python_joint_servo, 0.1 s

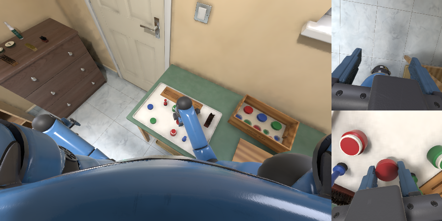R joints -23 1 108 0 -109 -84, 408 -77 57, 0 0 -100, 96 30 0, 42. L joints 56 1 117 0 -101 1, 304 554 118, 16 25 -96, 84 -54 0, 94. Torso joints 671. Base. Camera 94 2 817, 46 1 -89, 3 -100 0
right.servo_j([-0.401, 0.017, 1.883, -0.003, -1.897, -1.472])
right.gripper.move(0.042)
left.servo_j([0.985, 0.017, 2.048, -0.004, -1.767, 0.010])
left.gripper.move(0.094)
torso.move(0.671)
base.move(0.000, 0.000, 0.000)

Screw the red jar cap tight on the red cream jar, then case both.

right.servo_j([-0.434, 0.007, 1.954, -0.002, -1.959, -1.735])
right.gripper.move(0.032)
